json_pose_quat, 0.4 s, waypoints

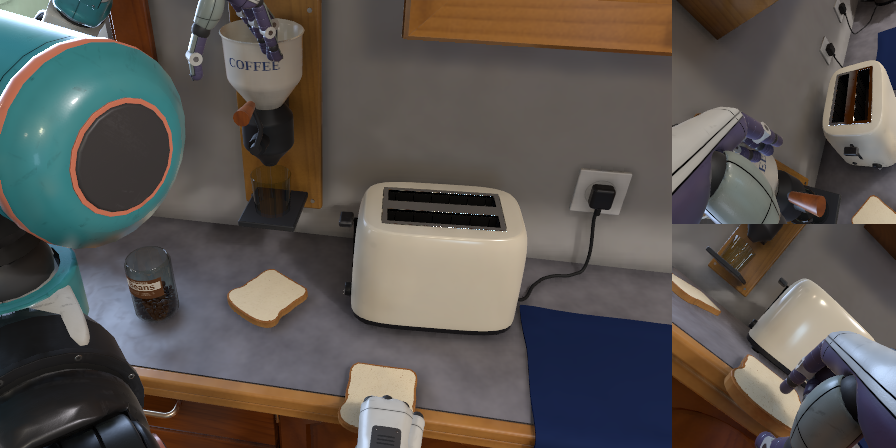R 375 -67 18, 41 43 -81, 56 58 59, 22, tips 15 19 122, 15 76 123, 7 36 87, -9 32 79, -18 32 70. L 373 254 424, 0 0 -100, -100 0 0, 93, tips 15 10 122, 21 -103 119, 4 -105 123, -13 -106 119, -28 -102 98. Camera 44 -431 690, 48 67 -57, 82 -57 1
{"right": {"position": [0.375, -0.067, 0.018], "rotation": [0.116, 0.357, 0.881, 0.289], "gripper": 0.022, "thumb": [0.015, 0.019, 0.122], "index": [0.015, 0.076, 0.123], "middle": [0.007, 0.036, 0.087], "ring": [-0.009, 0.032, 0.079], "little": [-0.018, 0.032, 0.070]}, "left": {"position": [0.373, 0.254, 0.424], "rotation": [0.001, 0.707, -0.707, -0.001], "gripper": 0.093, "thumb": [0.015, 0.010, 0.122], "index": [0.021, -0.103, 0.119], "middle": [0.004, -0.105, 0.123], "ring": [-0.013, -0.106, 0.119], "little": [-0.028, -0.102, 0.098]}}

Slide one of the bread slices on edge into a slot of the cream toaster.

{"right": {"position": [0.374, -0.066, 0.010], "rotation": [0.167, 0.337, 0.832, 0.407], "gripper": 0.023, "index": [0.015, 0.077, 0.123], "ring": [-0.009, 0.032, 0.078], "little": [-0.017, 0.032, 0.071]}, "left": {"position": [0.371, 0.255, 0.424], "rotation": [0.000, 0.708, -0.707, 0.000]}}
